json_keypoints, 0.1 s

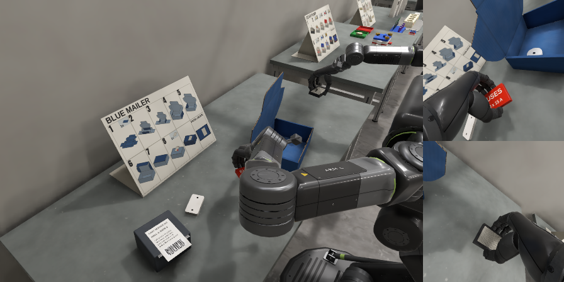R 432 -462 924, 0 0 -100, 100 -9 0, 49, tips 15 14 125, 21 77 125, 4 78 126, -12 78 121, -28 74 109. L 415 163 883, 1 0 -100, -85 53 -1, 45, tips 15 -17 124, 21 -77 125, 4 -77 125, -13 -77 122, -28 -73 110. Base. Camera 80 826 1550, 48 -64 -60, -80 -61 1
{"right": {"points": [431.3, -462.4, 1044.1, 397.6, -458.9, 924.0, 466.0, -465.0, 924.2], "thumb": [15.0, 14.1, 124.8], "index": [20.9, 77.5, 125.3], "middle": [4.4, 78.0, 125.8], "ring": [-12.2, 77.6, 121.2], "little": [-27.6, 74.1, 109.4]}, "left": {"points": [413.7, 163.7, 1003.0, 387.4, 180.4, 882.7, 442.4, 146.0, 883.4], "thumb": [15.1, -17.5, 124.1], "index": [21.1, -77.3, 125.4], "middle": [4.1, -77.3, 125.3], "ring": [-12.8, -77.0, 121.6], "little": [-27.5, -73.5, 109.6]}, "base": [0.0, 0.0, 0.000]}

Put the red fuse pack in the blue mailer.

{"right": {"points": [431.1, -463.0, 1044.6, 405.0, -460.1, 924.4, 458.4, -464.8, 924.7], "thumb": [16.3, 35.8, 121.6], "index": [20.7, 64.9, 123.3], "middle": [4.2, 73.3, 124.8], "ring": [-11.9, 74.7, 121.3], "little": [-27.5, 73.9, 109.4]}, "left": {"points": [381.9, 128.6, 1016.5, 360.2, 140.3, 896.4, 404.8, 117.0, 896.7], "thumb": [14.8, -36.7, 120.1], "index": [20.8, -64.9, 123.4], "middle": [4.2, -71.2, 124.2], "ring": [-12.2, -73.8, 121.8], "little": [-27.5, -73.3, 109.6]}, "base": [0.0, -0.1, 0.000]}
